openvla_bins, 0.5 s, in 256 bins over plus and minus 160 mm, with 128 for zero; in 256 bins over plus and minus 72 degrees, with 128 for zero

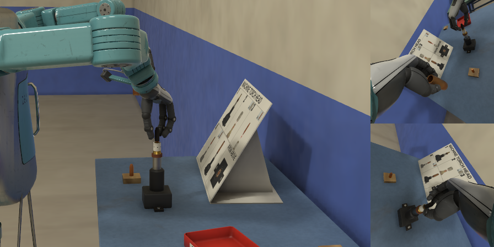R -71 23 1542, -2 98 21, 65 -15 75, 24, tips 15 27 124, 24 66 125, 7 66 125. L -143 -138 1845, -1 98 22, -87 -12 48, 18, tips 15 -30 124, 24 -63 125, 7 -63 124. Base. Camera 545, 2 -98 -22

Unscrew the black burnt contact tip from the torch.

128 127 129 126 224 149 65 128 128 128 128 128 128 128 128 128 128 128 128 128 128 128 8 129 128 128 128 128 128 128 128 128 128 128 128
